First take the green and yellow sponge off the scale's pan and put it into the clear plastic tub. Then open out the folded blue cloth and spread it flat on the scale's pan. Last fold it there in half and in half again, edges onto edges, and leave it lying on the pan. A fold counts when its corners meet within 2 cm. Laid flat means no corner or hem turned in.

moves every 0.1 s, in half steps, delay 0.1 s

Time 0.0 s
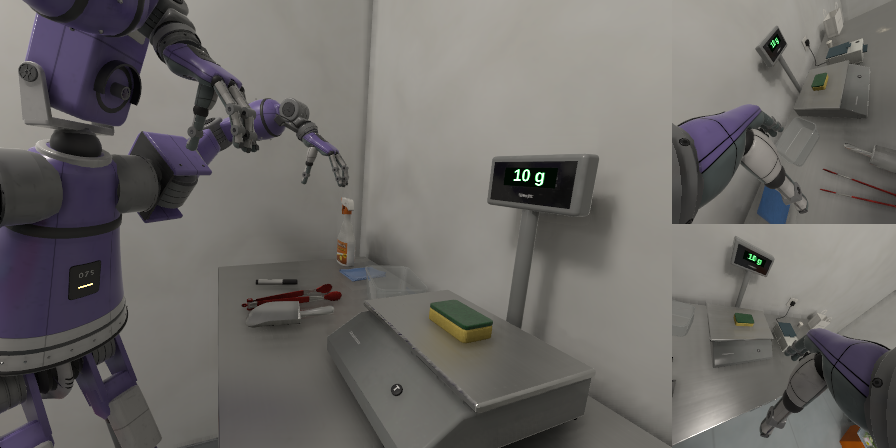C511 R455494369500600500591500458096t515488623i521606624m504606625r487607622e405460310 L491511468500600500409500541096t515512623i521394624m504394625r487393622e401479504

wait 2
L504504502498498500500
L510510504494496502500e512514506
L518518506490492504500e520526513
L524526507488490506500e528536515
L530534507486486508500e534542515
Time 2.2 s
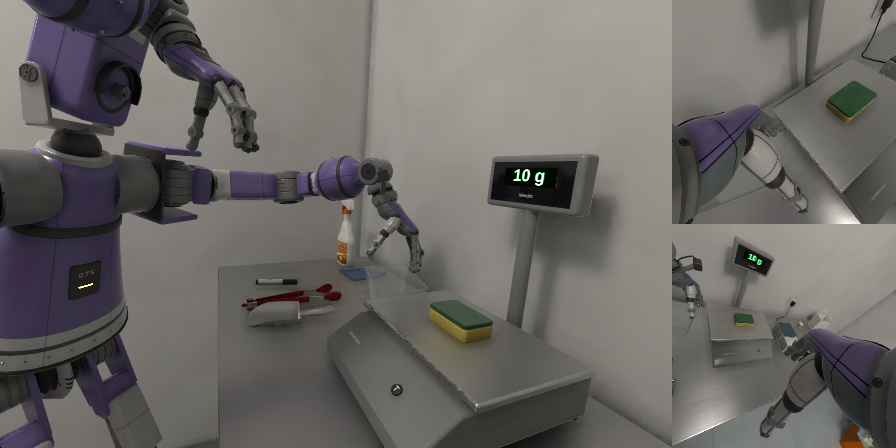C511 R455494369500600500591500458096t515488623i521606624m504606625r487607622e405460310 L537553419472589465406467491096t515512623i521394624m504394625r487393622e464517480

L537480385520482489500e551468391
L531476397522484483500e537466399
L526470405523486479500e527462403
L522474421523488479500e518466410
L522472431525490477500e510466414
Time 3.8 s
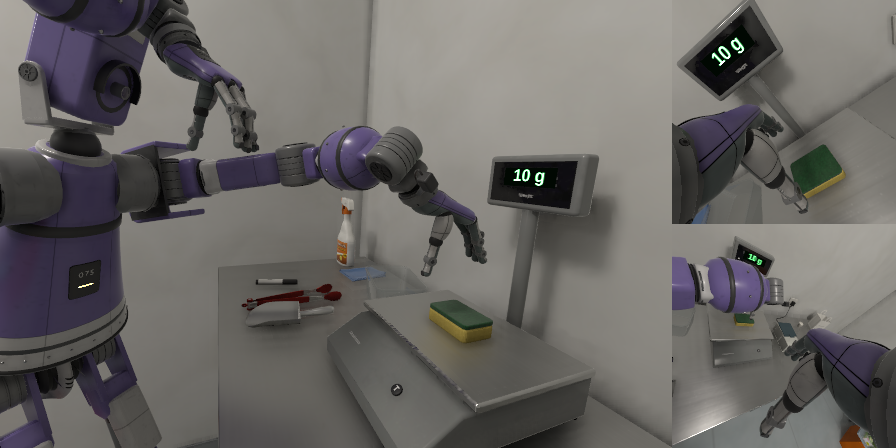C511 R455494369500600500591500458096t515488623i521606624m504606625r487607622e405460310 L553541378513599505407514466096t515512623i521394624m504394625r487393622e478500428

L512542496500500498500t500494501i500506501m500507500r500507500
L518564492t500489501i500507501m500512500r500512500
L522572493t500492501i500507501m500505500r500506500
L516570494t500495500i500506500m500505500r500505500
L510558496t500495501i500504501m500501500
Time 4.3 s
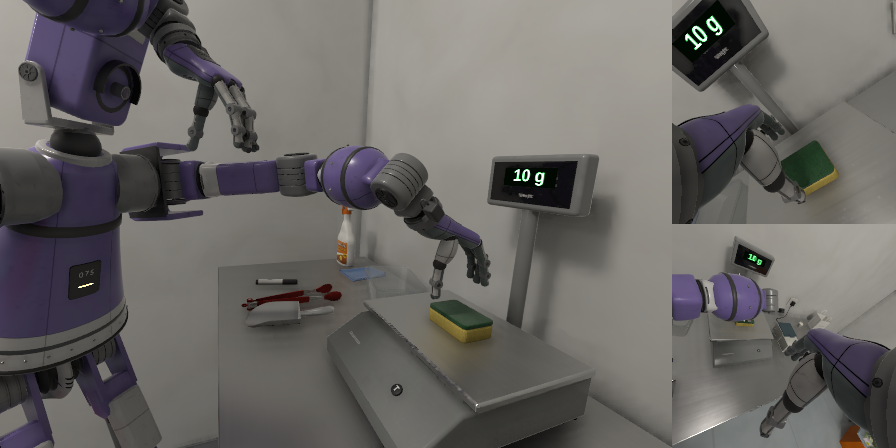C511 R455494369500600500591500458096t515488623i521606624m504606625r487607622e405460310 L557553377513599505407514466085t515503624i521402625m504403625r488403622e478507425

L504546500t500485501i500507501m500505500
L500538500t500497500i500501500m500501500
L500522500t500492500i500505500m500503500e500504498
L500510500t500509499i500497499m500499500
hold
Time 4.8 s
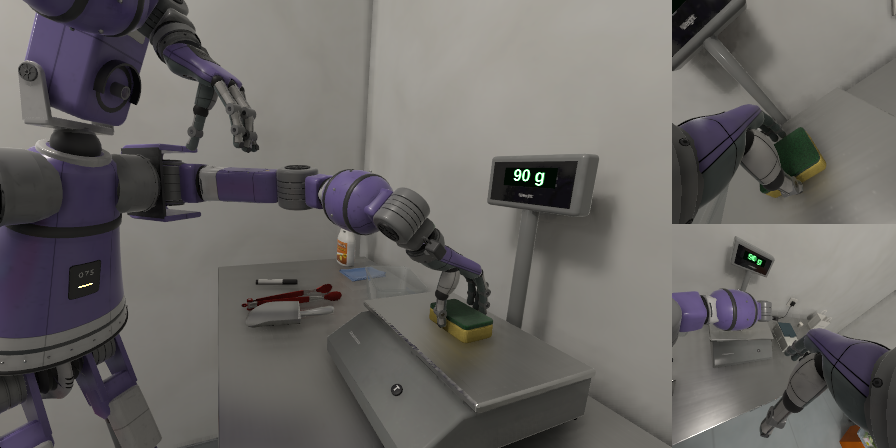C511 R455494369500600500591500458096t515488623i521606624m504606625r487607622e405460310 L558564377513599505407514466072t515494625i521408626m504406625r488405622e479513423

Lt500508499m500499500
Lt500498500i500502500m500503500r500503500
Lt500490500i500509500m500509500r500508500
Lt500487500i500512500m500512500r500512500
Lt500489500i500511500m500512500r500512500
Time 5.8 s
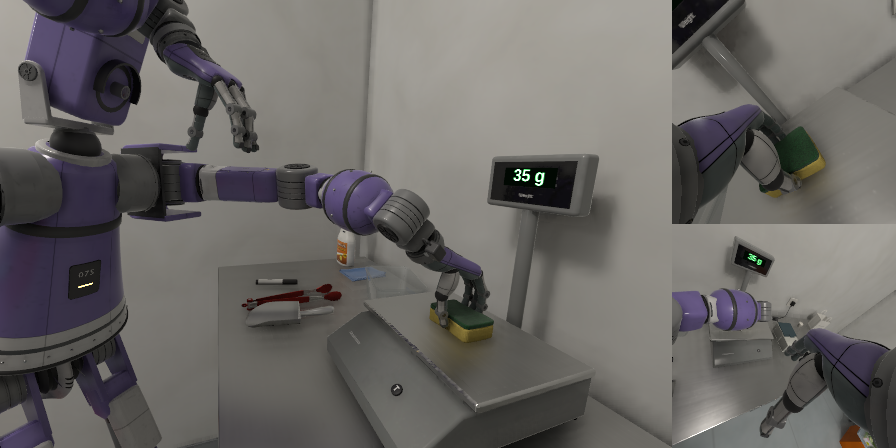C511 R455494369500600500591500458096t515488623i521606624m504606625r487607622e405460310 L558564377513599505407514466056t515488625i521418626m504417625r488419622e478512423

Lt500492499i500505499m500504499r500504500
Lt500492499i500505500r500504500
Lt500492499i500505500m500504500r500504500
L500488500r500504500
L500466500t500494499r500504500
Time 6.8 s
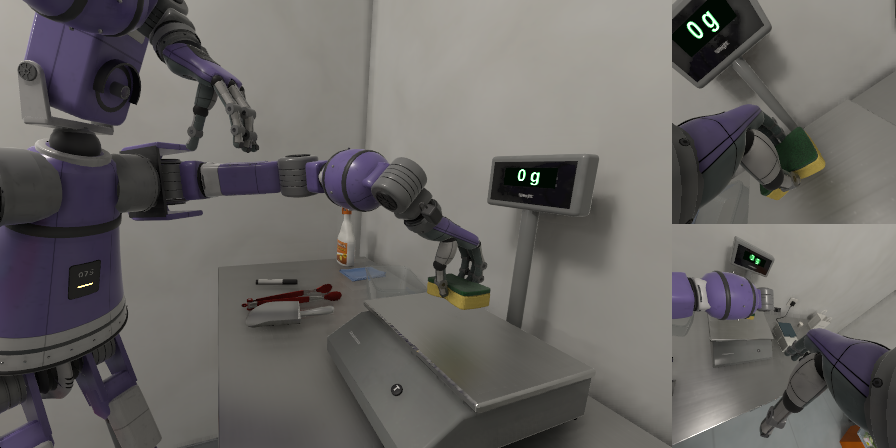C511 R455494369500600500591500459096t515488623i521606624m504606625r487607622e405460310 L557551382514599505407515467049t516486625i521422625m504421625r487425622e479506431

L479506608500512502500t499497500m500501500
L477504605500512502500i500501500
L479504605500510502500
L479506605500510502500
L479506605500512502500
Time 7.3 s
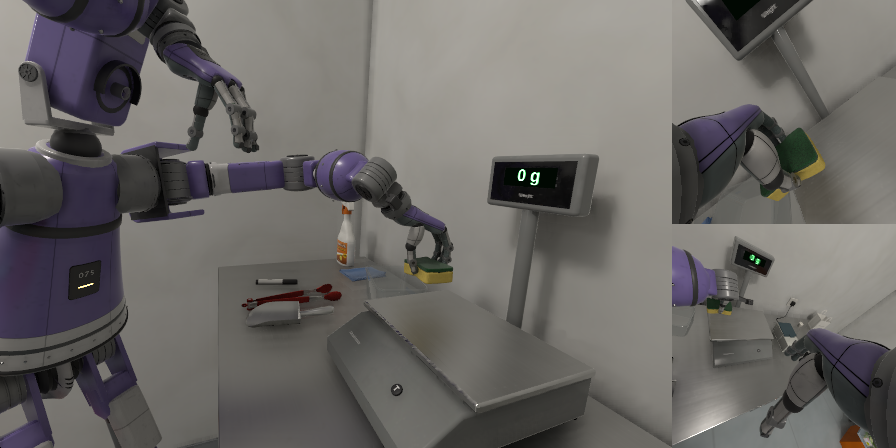C511 R455494369500600500591500459096t515488623i521606624m504606625r487607622e405460310 L551551409514599504404515476051t515488625i521421626m504421625r487425622e474506462

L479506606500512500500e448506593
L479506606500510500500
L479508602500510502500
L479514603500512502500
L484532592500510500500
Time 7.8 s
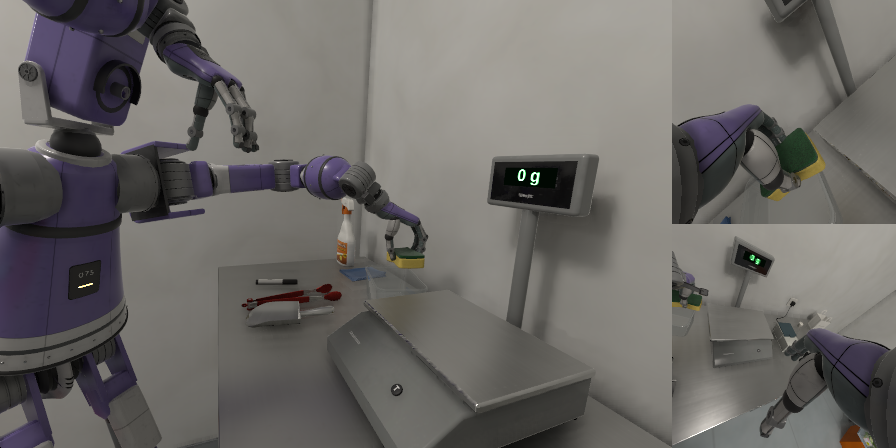C511 R455494369500600500591500458096t515488623i521606624m504606625r487607622e405460310 L545553437514599502402515486052t515488625i521421626m504421625r487425622e459509486

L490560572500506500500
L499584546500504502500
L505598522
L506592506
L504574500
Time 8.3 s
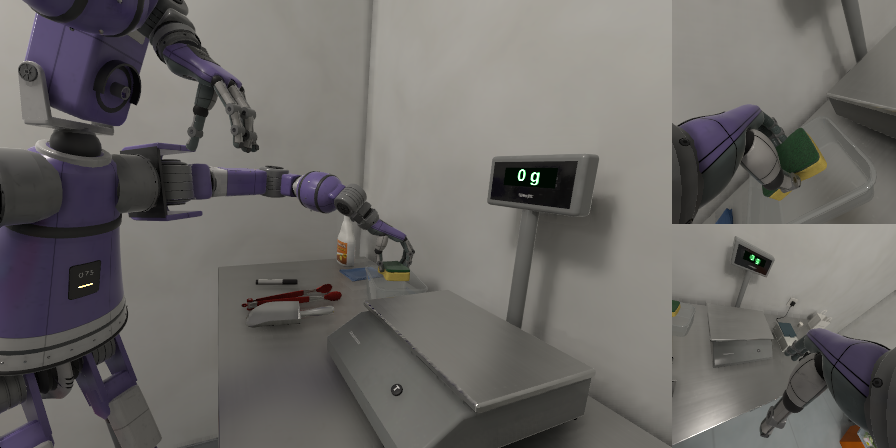C511 R455494369500600500591500458096t515488623i521606624m504606625r487607622e405460310 L543569453514599501401514493052t515488625i521421626m504421625r487425622e451514494

L502560498
L502550498
L500544500e508504492
L500540500e508502492
L500528500
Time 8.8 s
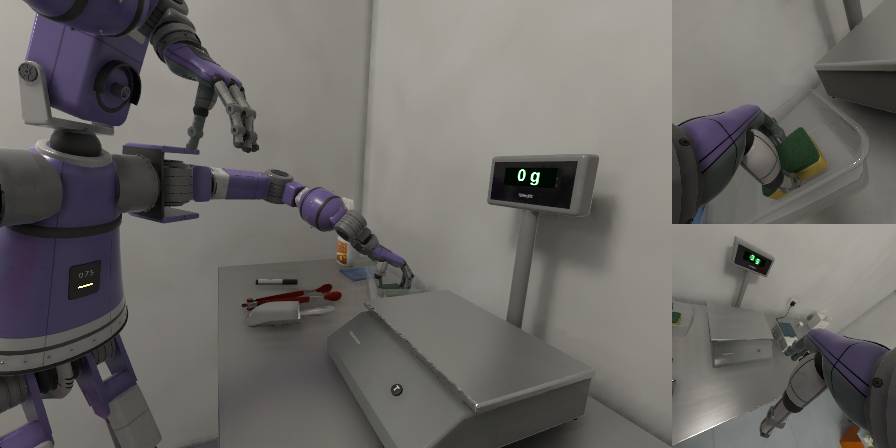C511 R455494369500600500591500458096t515488623i521606624m504606625r487607622e405460310 L544586453514599501401514492052t515488625i521421626m504421625r487425622e454517491

L500514500
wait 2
Lm500501500
Lt500498500i500499500m500499500r500498500
Lt500503500i500495500m500495500r500492500
Lt500505500i500493500m500492500r500488499
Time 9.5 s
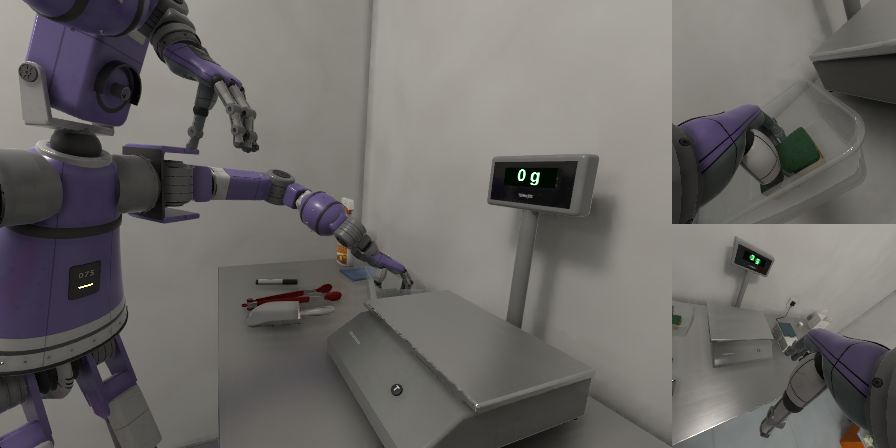C511 R455494369500600500591500458096t515488623i521606624m504606625r487607622e405460310 L544589453514599501401514492052t515488625i521420626m504421625r487425622e455518491

Lt499505500i500494500m500493500r500490499
Li500496500r500493499
Lr500498500
hold
Li500501500
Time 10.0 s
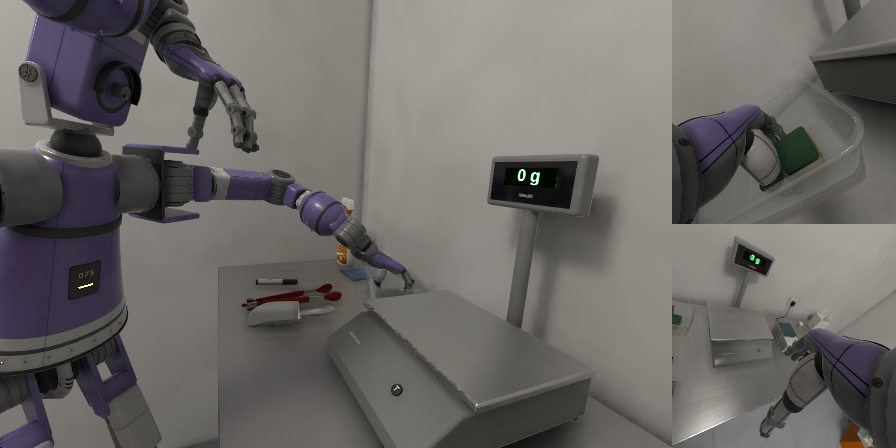C511 R455494369500600500591500458096t515488623i521606624m504606625r487607622e405460310 L544589453514599501401514492067t515494625i521413626m504413625r487412622e455518491

Li500501500
hold
L500498500
L500484500
L500466500
L500448500
L500442500
L500450500
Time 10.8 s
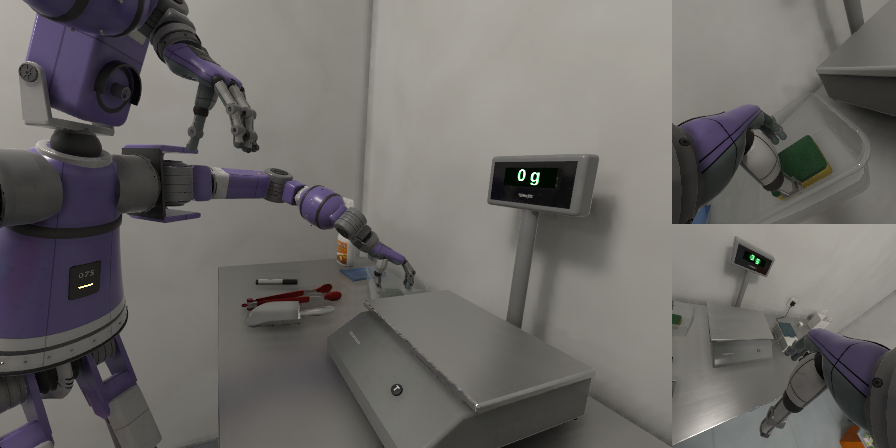C511 R455494369500600500591500458096t515488623i521606624m504606625r487607622e405460310 L544581453514599501401514492067t515494625i521413626m504412625r487412622e453516492

L500460500
L500480500
L500492500
hold
L500500500
R500502498t500502501i500498501m500497500r500497500 L500496500i500502500m500503500r500503500
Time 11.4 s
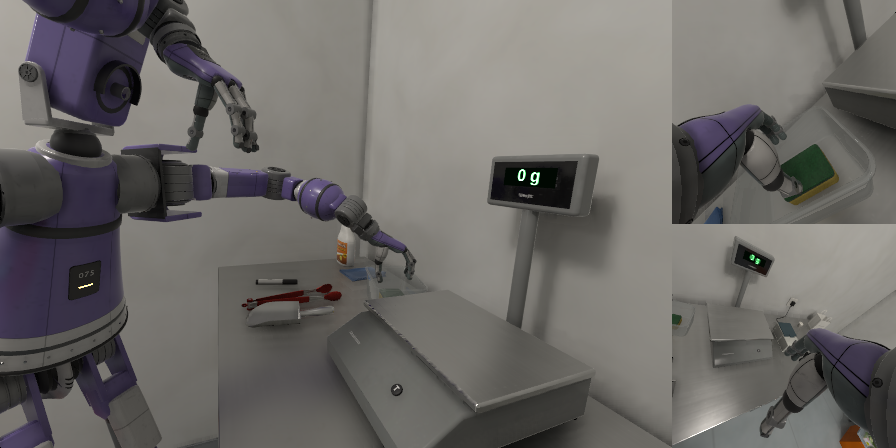C511 R455494369500600500591500458096t515488623i521606624m504606625r487607622e405460310 L544574453514599501401514492067t515494625i521413626m504412625r487412622e452515493

R502510482504502494500t500508501i500492501m500492500r500492500 L498478500t500494500i500507500m500508500r500509500
R507522464510504488500t500511501i500489501m500488500r500488500 L496454500t500491500i500511500m500512500r500512500
R511534444516506484500t500512500i500487500m500488500r500488500 L492426500t500491500i500511500m500512500r500512500
R514542432519506480500t500512500i500489500m500488500r500488500 L488410508500498498500t500491500i500505500m500505500r500505500
R516546426521506479500t500513500i500489500m500488500r500488500 L477420535500494500500t500491500i500506500m500505500r500505500
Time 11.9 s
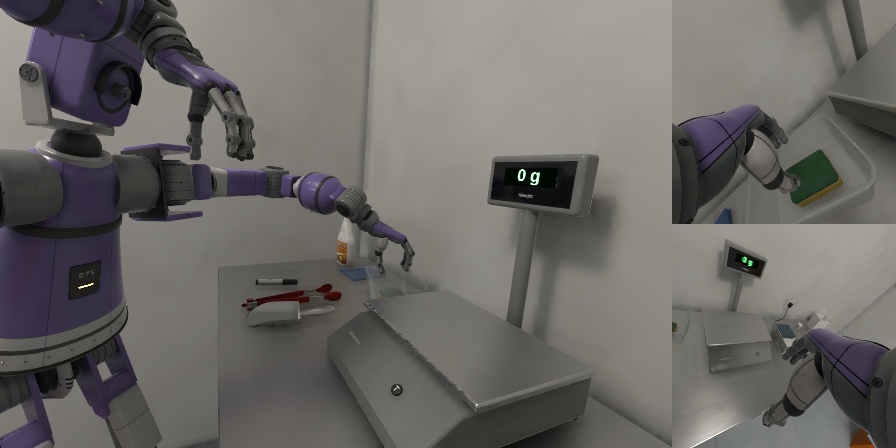C511 R457498363507600506590496456080t515499624i521594625m504595625r488595622e402465301 L543565453514599501401514492048t515487625i521423626m504424625r487423622e450514495

R516548424523508477500t500506500i500497500m500498500r500494500 L466442565500488500500t500498499i500504499m500502499
R516550424523508477500t501518499i500490500m500495500r500495500 L460470585500482500500t500500499i500503500m500502500r500502500
R516552422521508475500t500502500i500497500 L458492595500480500500t500499500i500501500
R516552420521508475500t500512499i500493499m500494499e428578436 L457504597500480502500t500493499i500503500m500501500
R518552420523508477500t499494500i500502500m500498500 L457506597500482502500t500498500i500501500m500501500
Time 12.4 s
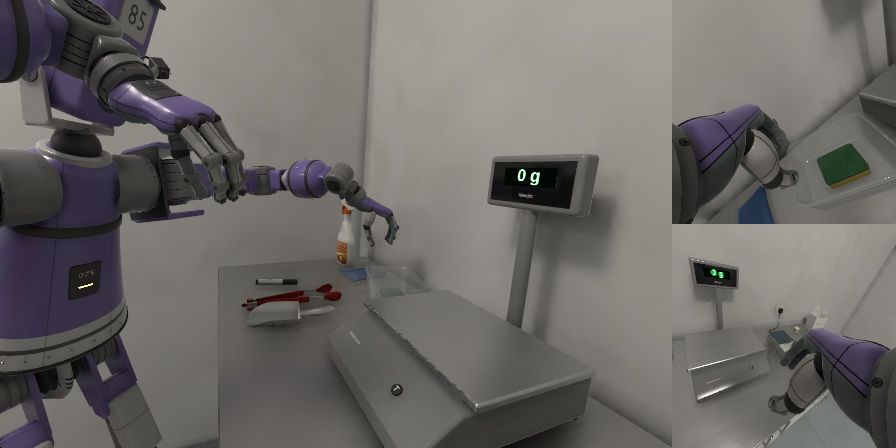C511 R462511344529593524585487449050t516517624i521580626m504584625r488583622e390484280 L534553470515599503403515481038t515481624i521429625m504428625r487428622e438514503

R516550424523508477500i500502500e457548473 L457504597500482500500t500498500e439520524
R516552422523508477500e421578468 L457508599500480500500i500498500
R516552422523506475500e421582474 L460514595500480500500
R516556422523508475500 L464524591500480502500
R518550422523508475500 L478546577498484506500
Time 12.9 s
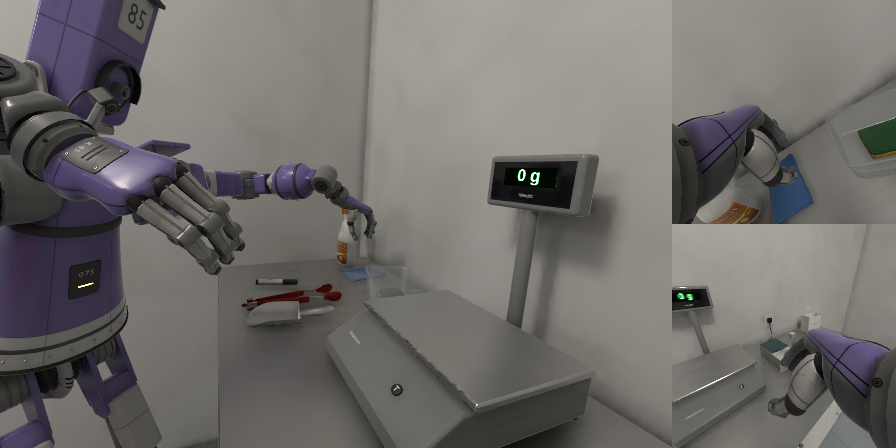C511 R467524324549578539578481440055t515512624i521582625m504582625r488582622e369504269 L523555496514599505408514464034t515477624i521429625m504429625r487428622e422519509

R518552424521508477500 L495576558498492510500
R518550428521508477500 L507592534496496510500
R516548432521508479500 L514592516496498510500
R511538444516506482500 L514576506498500508500
R509526462510504488500 L510552504498500504500
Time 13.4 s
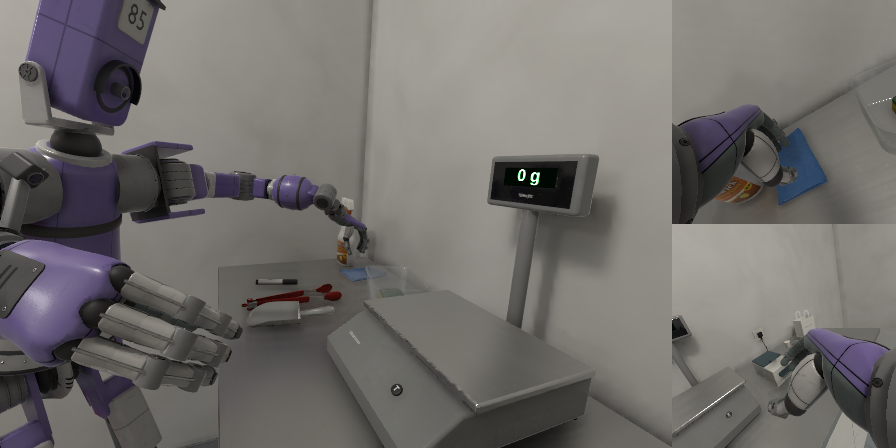C511 R473536305567556549569478431055t515512624i521582625m504582625r488582622e355516268 L521574509506600502410506456034t515477624i521428625m504429625r487428622e422519509

R505514480 L506528504
R502504494502502496500
L500500500
hold
R500500500 L500504500
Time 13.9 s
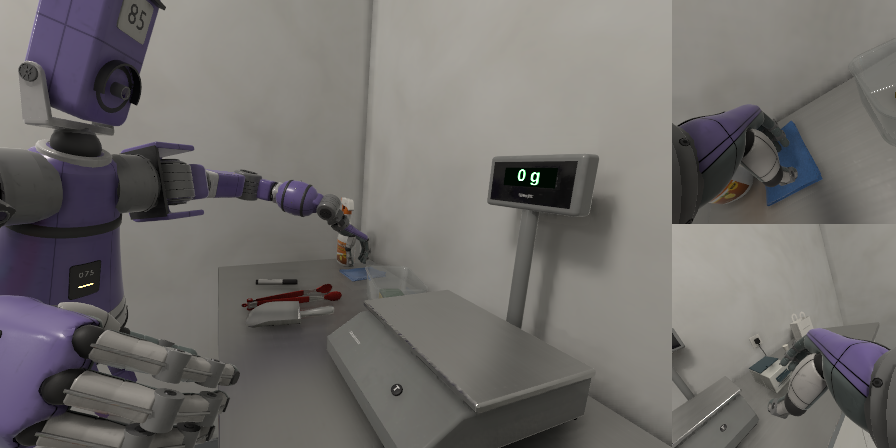C511 R474540300571550550566477429055t515512624i521582625m504582625r488582622e354519268 L522581510504600501410504456034t515477624i521428625m504429625r487428622e425518508

L506522500500500502500
L512540502
L512544502500500502500
L508536502498500502500
L502530500
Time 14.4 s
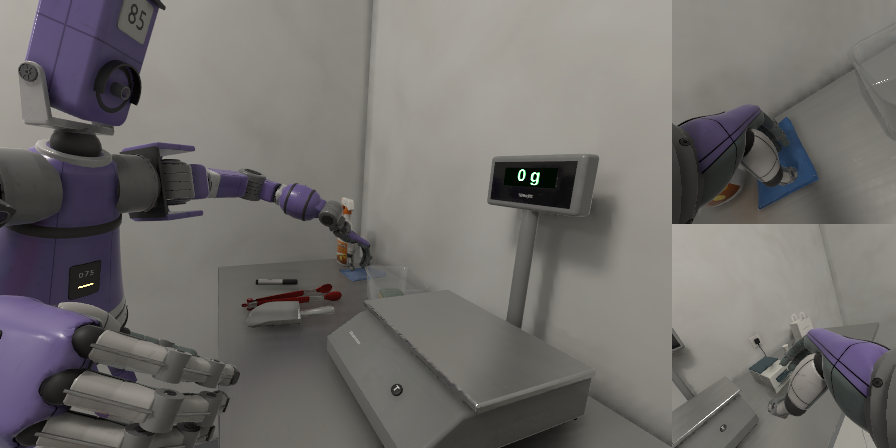C511 R474540300571550550566477429055t515512624i521582625m504582625r488582622e354519268 L524588510503600501410503456034t515477624i521428625m504429625r487428622e429518507

L500526500
L500516500
hold
hold
L500504500
L500506500t500501500
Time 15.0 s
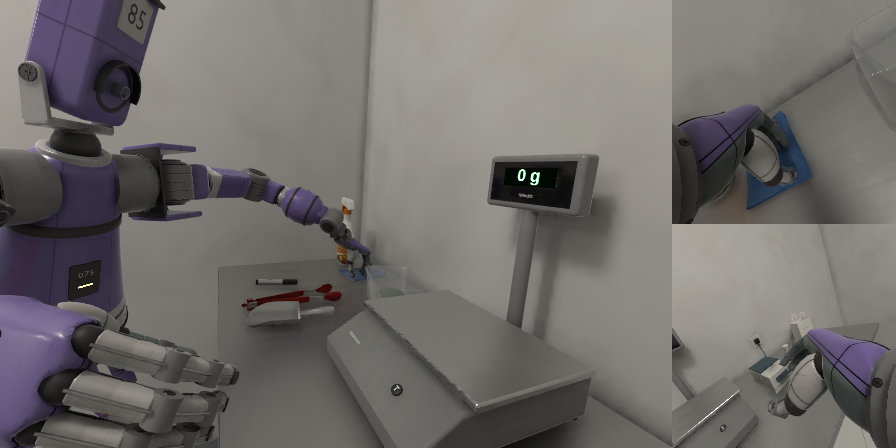C511 R474540300571550550566477429055t515512624i521582625m504582625r488582622e354519268 L524593510502600500410502456034t515477624i521428625m504429625r487428622e431517506

L500506500
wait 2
Lt501495500i500505500m500505500r500505500
Lt500491500
Lt500494500i500505500m500505500r500505500
Li500505500m500505500r500505500
Lt501497500i500505500m500505500r500505500
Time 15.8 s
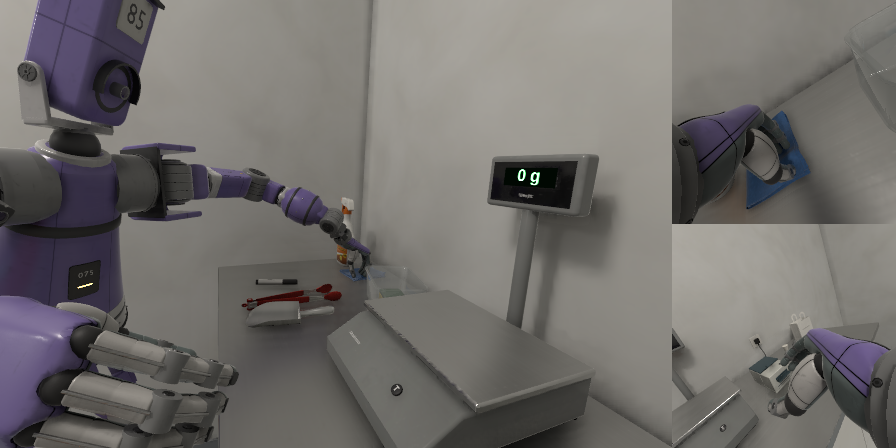C511 R474540300571550550566477429055t515512624i521582625m504582625r488582622e354519268 L524593510502600500410502456024t514472624i521433625m504433625r487433622e432517506

hold
Lt501496499i500503499m500501499r500506500
Lt502488497i500507498m500503499r500505500
Lt502481494i500511496m500505498
Lt502482494i500510497m500505498r500502500
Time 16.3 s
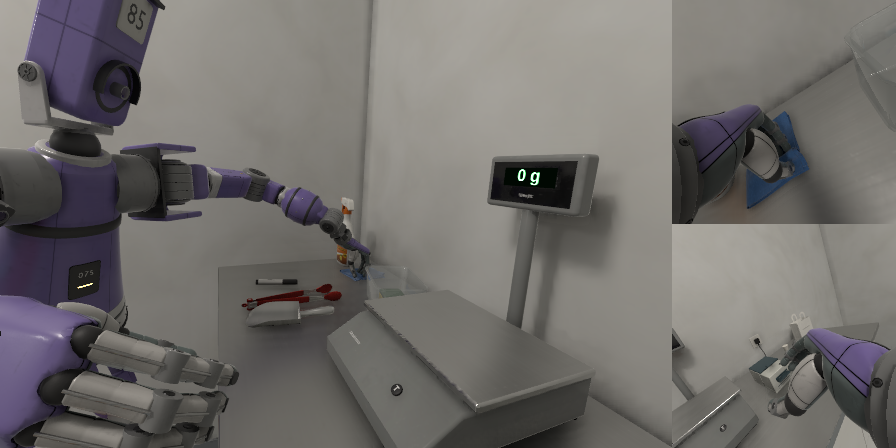C511 R474540300571550550566477429055t515512624i521582625m504582625r488582622e354519268 L524593510502600500410502456013t515467623i521439625m504438624r487441622e432517506

Lm500504499r500502500
Lt501492497
Lt500494499i499506499m500503500r500502500
Lt500497500i499504499m500502500
Lt500499500i500503499r500502500
L500500500t500501501i500502500r500502500
L500494502t500502501i500501500m500501500r500502500
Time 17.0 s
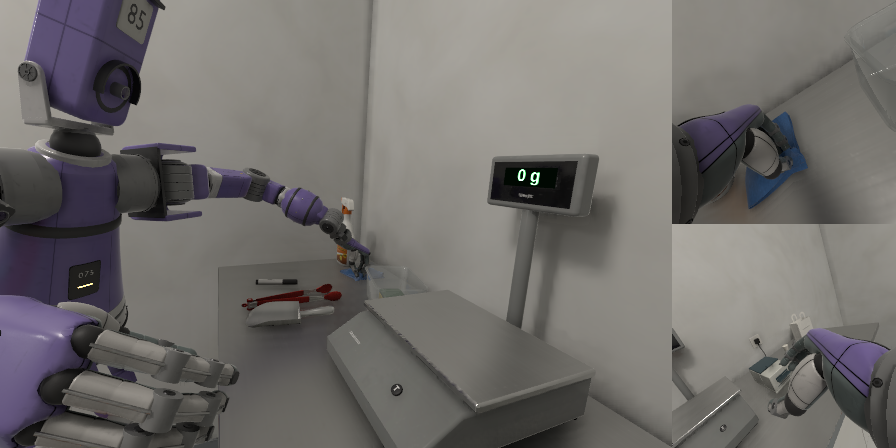C511 R474540300571550550566477429055t515512624i521582625m504582625r488582622e354519268 L524593510502600500410502456004t516461622i521442624m504442625r487445622e432517506

L500492500t500503501
L500494500r500501500
Lr500501500
hold
L500500500t500501500
L500498498
L502492496i500499501
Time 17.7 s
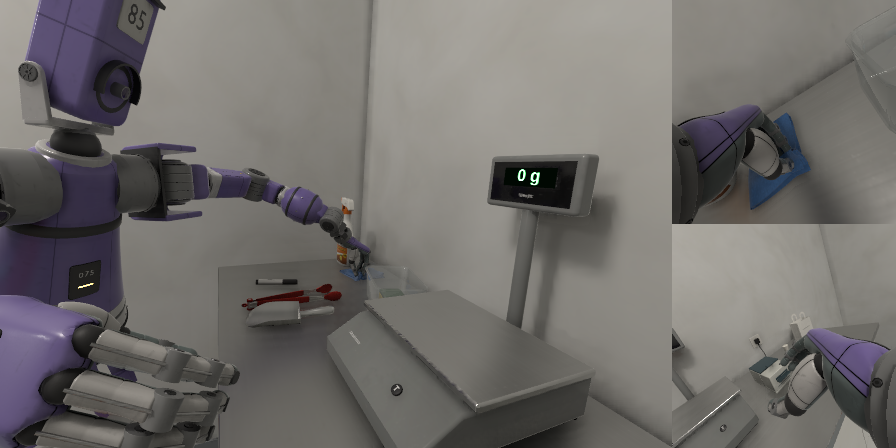C511 R474540300571550550566477429055t515512624i521582625m504582625r488582622e354519268 L524592510502600500410502456007t515465624i521443625m504442625r487447622e431517506

L502492496
hold
hold
L500498500t500499500i500501499
L500496500t500493498i500505498m500502499
Lt501485496i500509497m501504499
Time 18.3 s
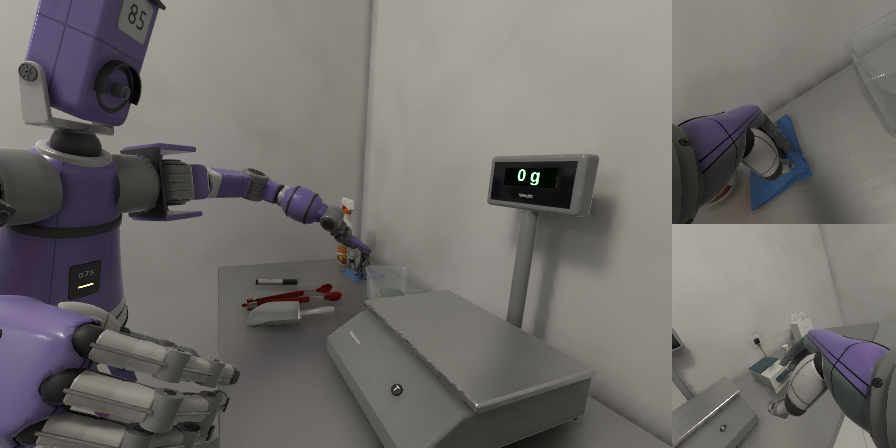C511 R474540300571550550566477429055t515512624i521582625m504582625r488582622e354519268 L525591510502600500410502456008t515465624i521442625m504442625r487447622e431517506

Lt502482493i500510496m501505498
Lt502485494
Li499509497m500503499r500501500
hold
hold
Lt502485494i499510496m500503499r500502500
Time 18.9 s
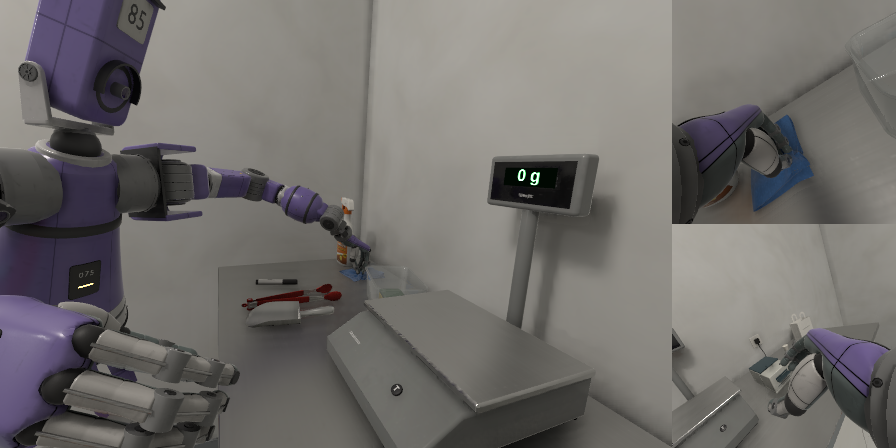C511 R474540300571550550566477429055t515512624i521582625m504582625r488582622e354519268 L525590510502600500410502456000t515458622i521445624m504447623r487448622e431517506

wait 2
L500498498i500511496
L500484500m500503499
L500468500e488506502
L500460500t502484494e486508506
L500460500m500503499r500501500
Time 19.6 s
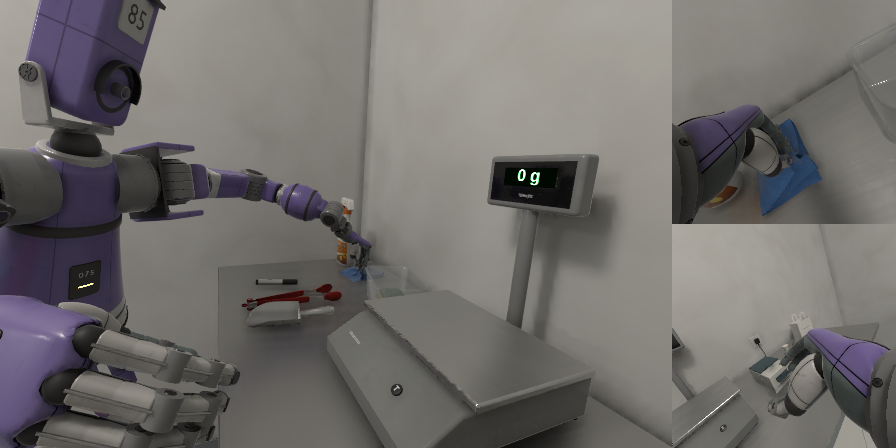C511 R474540300571550550566477429055t515512624i521582625m504582625r488582622e354519268 L525586509502600500410502456000t516458623i521446625m504448623r487450622e429518507

L500462500
L500464500i499512496
L500478502t502484493
Lm500504499r500501500
L500500500t501483493i498512495
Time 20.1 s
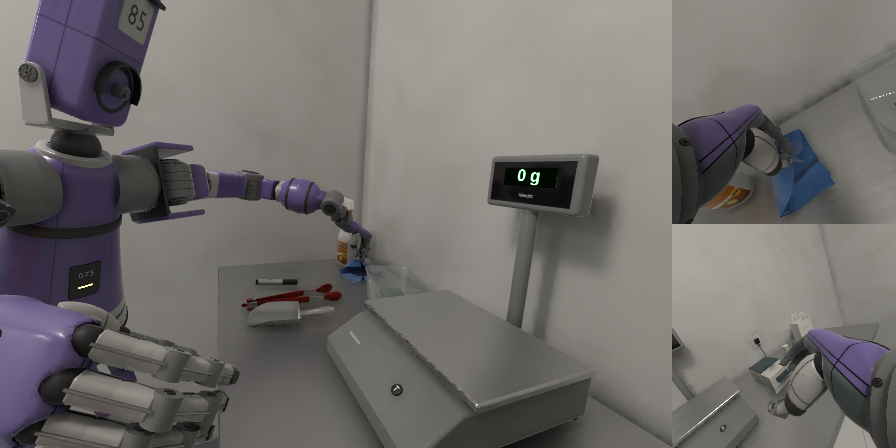C511 R474540300571550550566477429055t515512624i521582625m504582625r488582622e354519268 L524578510502600500410502456000t516458623i522446625m504448624r487450622e427518507

hold
Lr500501500
Lt502482492i499513495
L500498500
L502480502
L506458502m501504498
L508440504
L510430504
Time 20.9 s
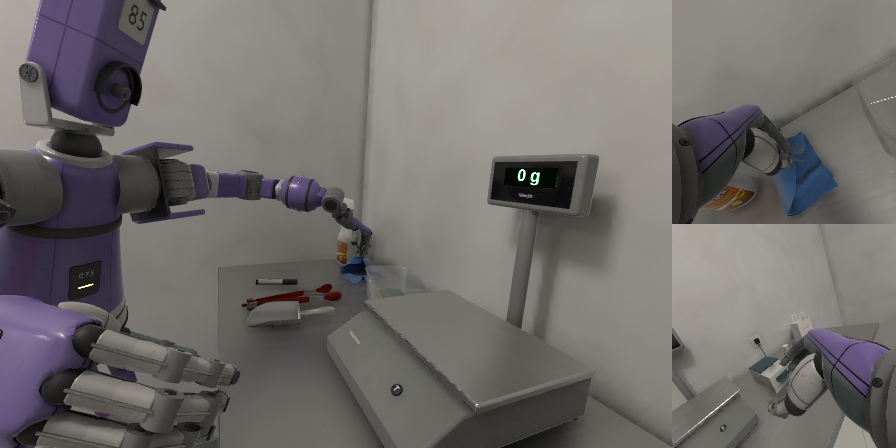C511 R474540300571550550566477429055t515512624i521582625m504582625r488582622e354519268 L525574510502600500410502456000t516458623i522446626m504449624r487452622e427518507

L510426502
L508424498
L504422492502500496500
L502414486506502492500
L497404478508502486500
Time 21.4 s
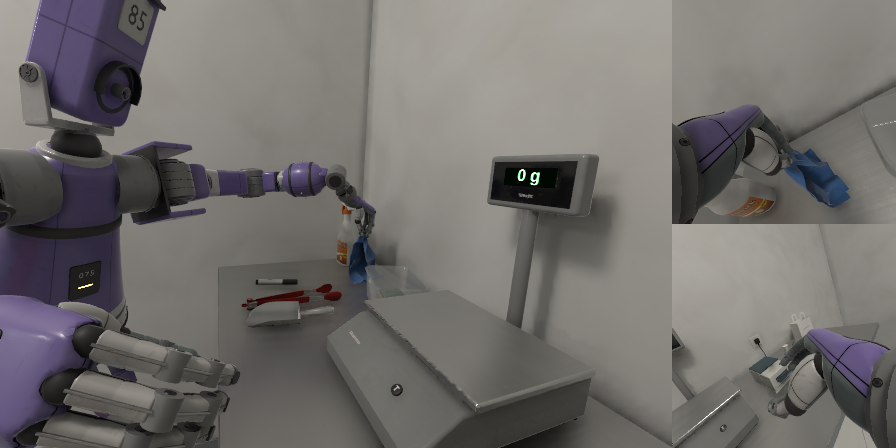C511 R474540300571550550566477429055t515512624i521582625m504582625r488582622e354519268 L527554510503600500410503456000t516458623i522446626m504449624r487452622e429516507

L493398468508502482500e494504504
L489396462509502480500e498504502
L489398462509504480500e502498500
L489398460509504480500e508492498
L489400460509502480500e514492494
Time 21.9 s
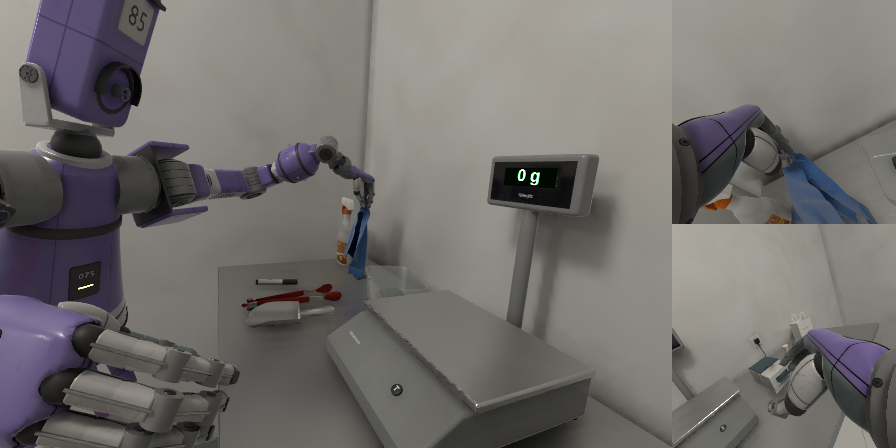C511 R474539300571550550566477429055t515512624i521582625m504582625r488582622e354519268 L526527502520598508411521460000t516458623i522446626m504449624r487452622e428516507

L489398460509502480500
L491400462509502480500
L493418468508502484500
L495442478506502488500
L496466486
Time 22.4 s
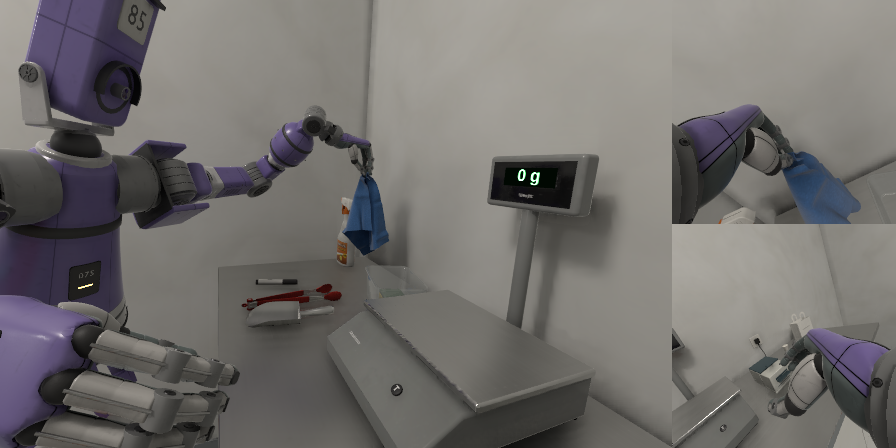C511 R474540300571550550566477429055t515512624i521582625m504582625r488582622e354519268 L524501492536592515416539463000t516458623i522446626m504449624r487452622e433513505

hold
hold
hold
hold
hold
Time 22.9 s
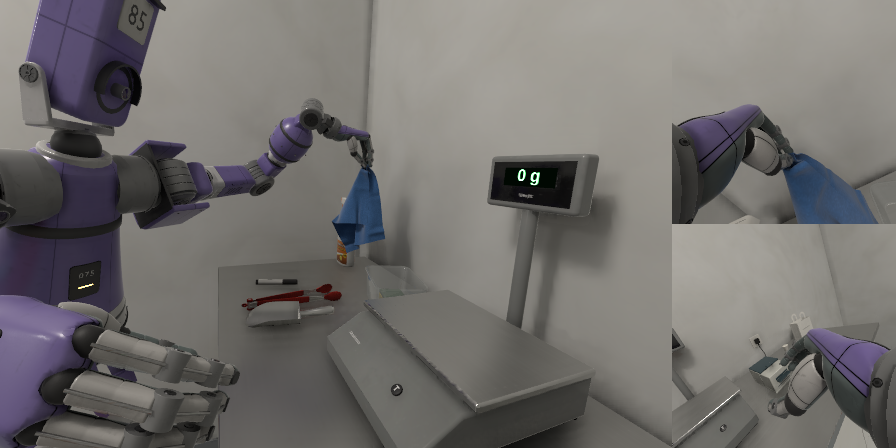C511 R474540300571550550566477429055t515512624i521582625m504582625r488582622e354519268 L523497490539591516416542465000t516458623i522446626m504449624r487452622e434512504

hold
hold
hold
hold
hold
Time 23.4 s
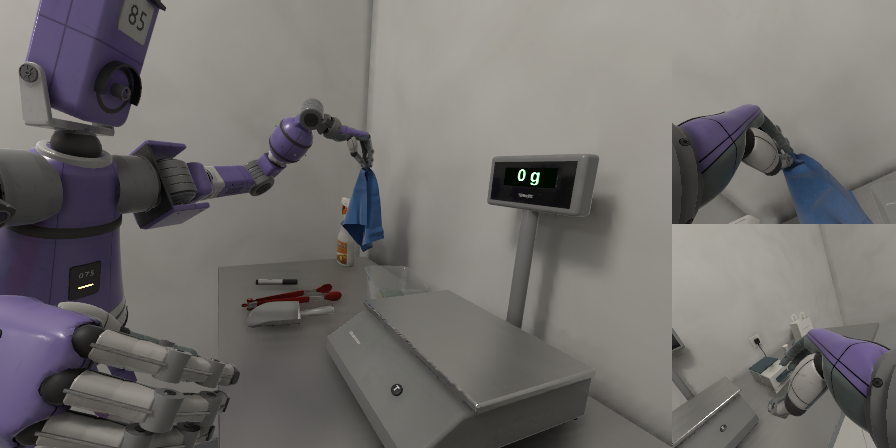C511 R474540300571550550566477429055t515512624i521582625m504582625r488582622e354519268 L523497490539591516416542465000t516458623i522446626m504449624r487452622e434512504

hold
hold
hold
hold
hold
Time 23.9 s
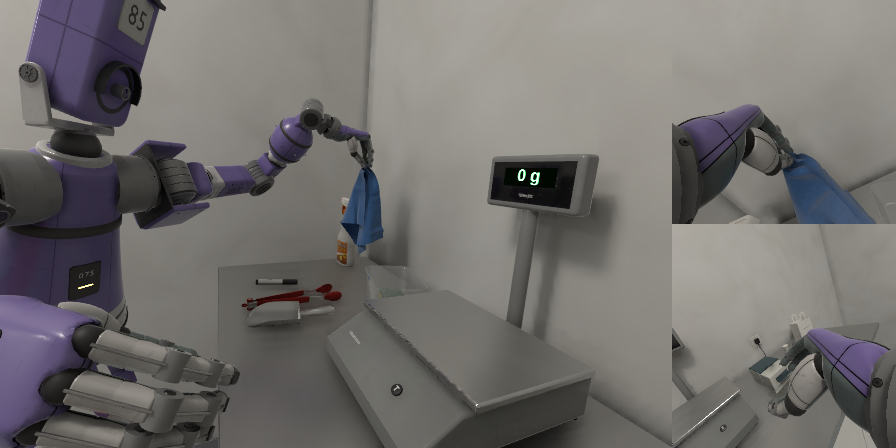C511 R474540300571550550566477429055t515512624i521582625m504582625r488582622e354519268 L523497490539591516416542465000t516458623i522446626m504449624r487452622e434512504

hold
hold
hold
hold
hold
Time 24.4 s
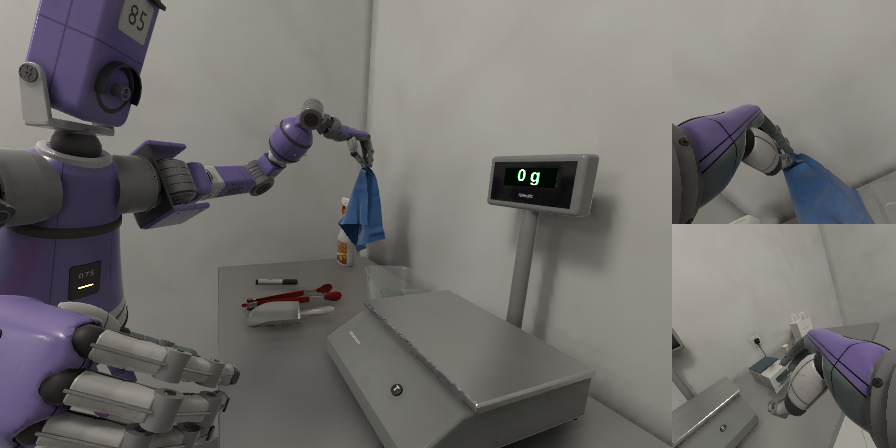C511 R474540300571550550566477429055t515512624i521582625m504582625r488582622e354519268 L523497490539591516416542465000t516458623i522446626m504449624r487452622e434512504

hold
hold
hold
hold
hold
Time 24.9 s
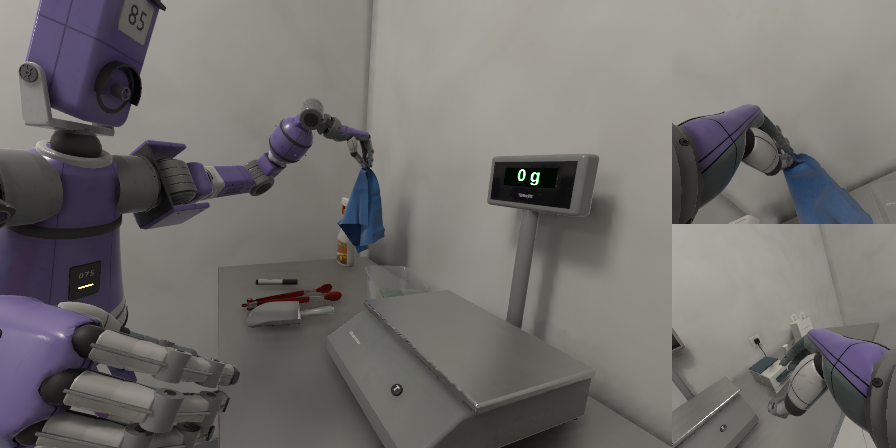C511 R474540300571550550566477429055t515512624i521582625m504582625r488582622e354519268 L523497490539591516416542465000t516458623i522446626m504449624r487452622e434512504

hold
hold
hold
hold
hold
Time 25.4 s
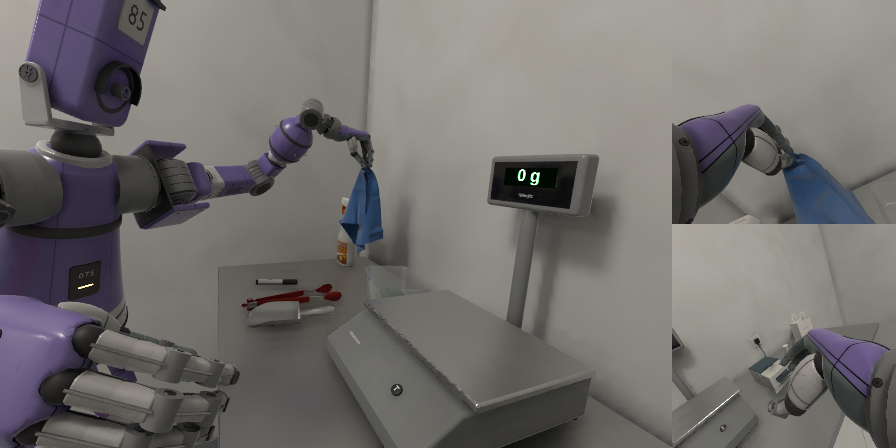C511 R474540300571550550566477429055t515512624i521582625m504582625r488582622e354519268 L523497490539591516416542465000t516458623i522446626m504449624r487452622e434512504

hold
hold
hold
hold
hold
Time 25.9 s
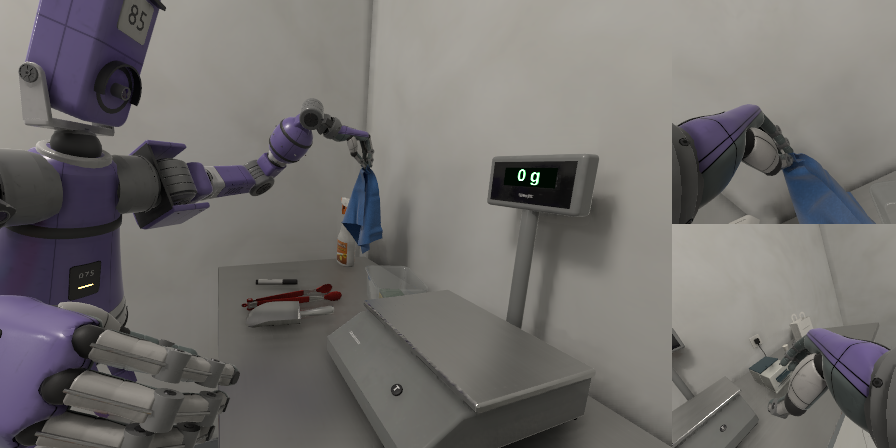C511 R474540300571550550566477429055t515512624i521582625m504582625r488582622e354519268 L523497490539591516416542465000t516458623i522446626m504449624r487452622e434512504

hold
hold
hold
hold
hold
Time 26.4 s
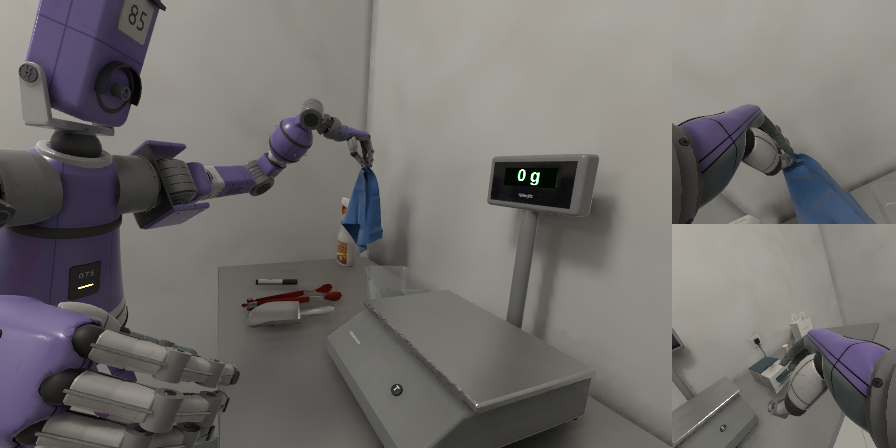C511 R474540300571550550566477429055t515512624i521582625m504582625r488582622e354519268 L523497490539591516416542465000t516458623i522446626m504449624r487452622e434512504

hold
hold
hold
L500500498
L504498488500500498500
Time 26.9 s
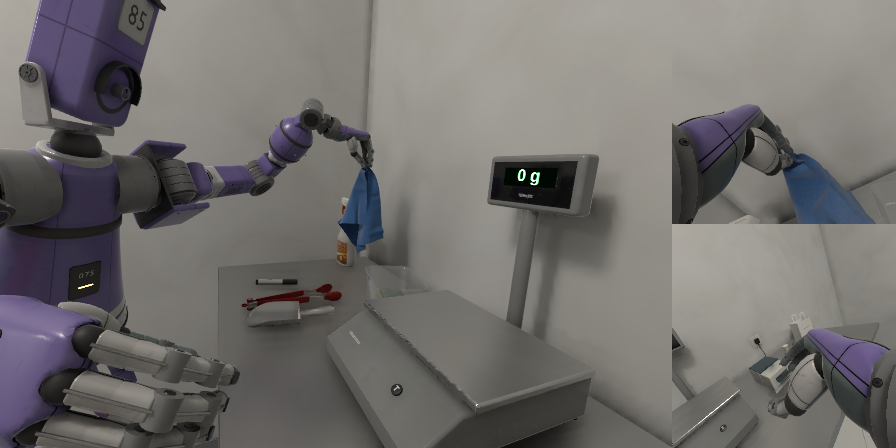C511 R474540300571550550566477429055t515512624i521582625m504582625r488582622e354519268 L523497490539591516416542465000t516458623i522446626m504449624r487452622e434512504

L511492470498502498500
L517488444496504496500
L522482421494504496500
L525478399492504494500
Re500500500 L525474377492506492500e551458461
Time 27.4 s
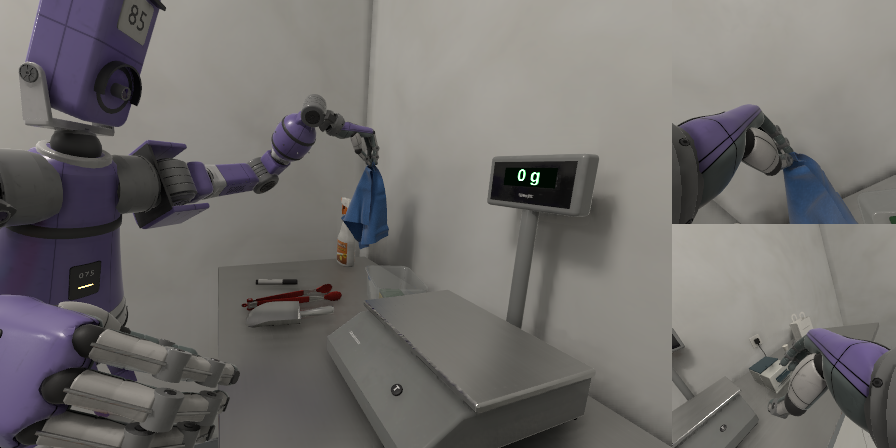C511 R474540300571550550566477429055t515512624i521582625m504582625r488582622e354519268 L527495480541590513417543465000t516458623i522446626m504449624r487452622e440509501

L520472360490506492500e553446451
L512466344488506490500e558440439
L504472332488506490500e560440428
L492474330486504490500e554440421
L480476325484502490500e548434411
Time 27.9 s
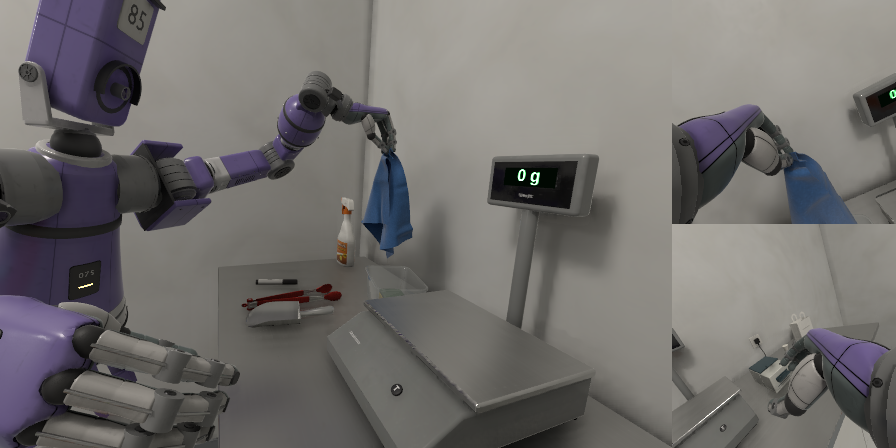C511 R474540300571550550566477429055t515512624i521582625m504582625r488582622e354519268 L532487441549587503419547465000t516458623i522446626m504449624r487452622e455495488

L470480329484502490500e538432405
L460484337486502490500e529432397
L452490349486500490500e519438396
L446496359486498490500e509440396
L441500370486498490500e501446396
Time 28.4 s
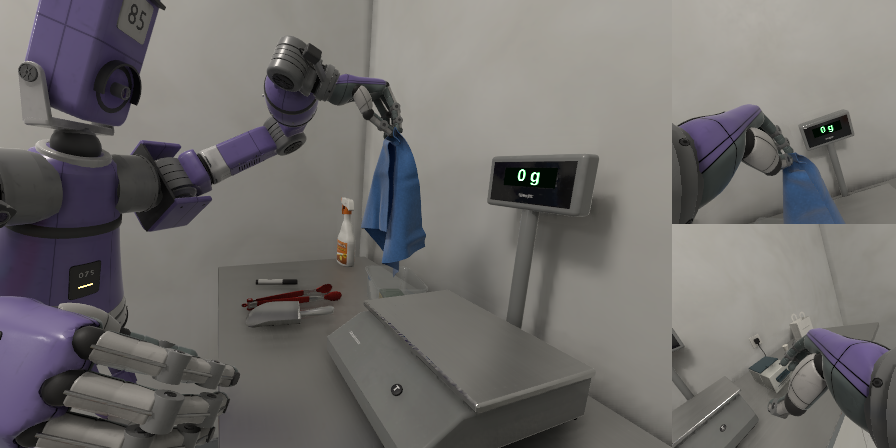C511 R474540300571550550566478429055t515512624i521582625m504582625r488582622e354519268 L524482396557581491423550460000t516458623i522446626m504449624r487452622e465478462

L443502386486498492500e492452404
L445506401488498492500e486460410
L448506415490498492500e482466418
L454510429492498494500e482474428
L457506443492498496500e482478440
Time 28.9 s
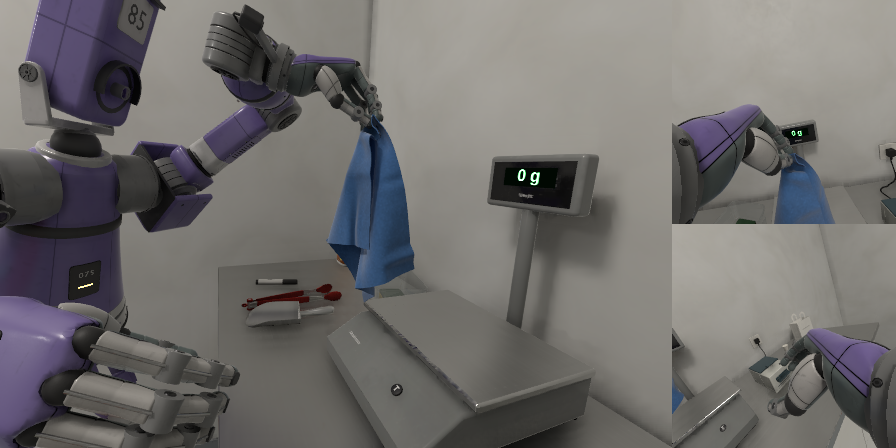C511 R474540300571550550566478429055t515512624i521582625m504582625r488582622e354519268 L510483367565575485429552452000t516458623i522446626m504449624r487452622e463466437

L469508459494498498500e487488456
L479506473e491492470
L488502486498500498500
hold
hold
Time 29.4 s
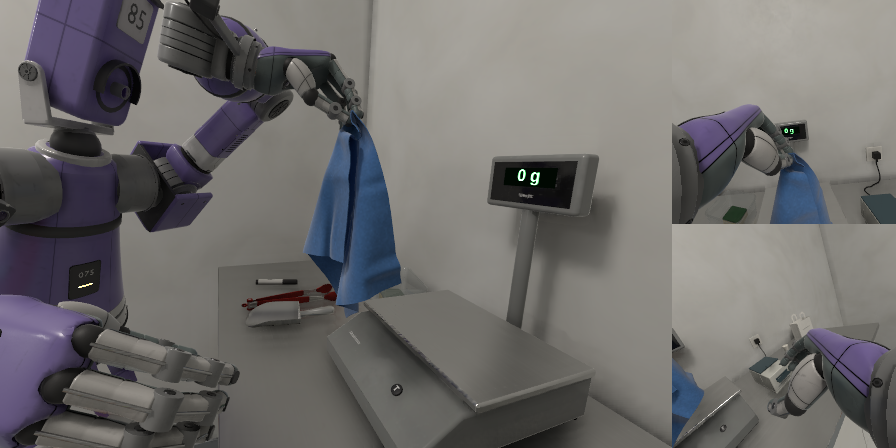C511 R474539300571550550566477429055t515512624i521582625m504582625r488582622e354519268 L503484356567572482431551449000t516458623i522446626m504449624r487452622e459462426

hold
L500500500
hold
hold
hold
